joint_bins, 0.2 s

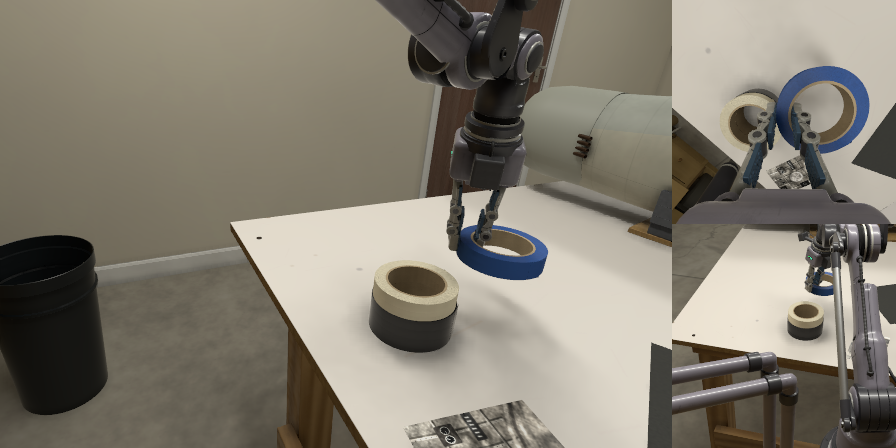R joints 29 52 112 7 80 -35, 585 -294 129, 21 2 -98, 9 -100 0, 17. Camera 29 -284 368, 87 28 -40, 33 -94 6

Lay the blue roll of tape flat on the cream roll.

120 105 148 127 127 136 0
